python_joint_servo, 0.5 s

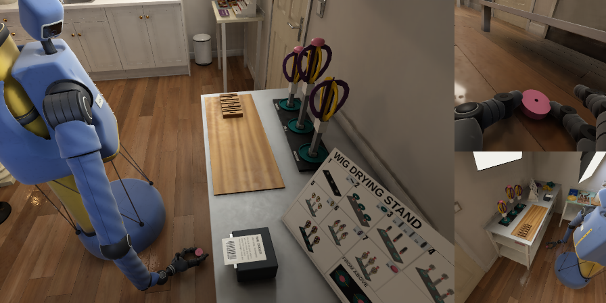R joints 0 34 -86 39 66 25 152, 397 -400 24, 87 41 -29, 47 -86 20, 57, tips 0 -22 176, 15 77 180, -15 37 182. Torso joints 449. Base. Camera 335 -1175 1556, 25 69 -68, 93 -37 -2
arm.servo_j([-0.006, 0.585, -1.508, 0.688, 1.160, 0.428, 2.659])
arm.gripper.move(0.057)
arm.move_thumb(0.000, -0.022, 0.176)
arm.move_index(0.015, 0.077, 0.180)
arm.move_middle(-0.015, 0.037, 0.182)
torso.move(0.449)
base.move(0.000, 0.000, 0.000)

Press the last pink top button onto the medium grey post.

arm.servo_j([0.001, 0.647, -1.534, 0.810, 1.149, 0.384, 2.609])
arm.gripper.move(0.042)
arm.move_thumb(0.000, -0.012, 0.172)
arm.move_middle(-0.015, 0.020, 0.178)
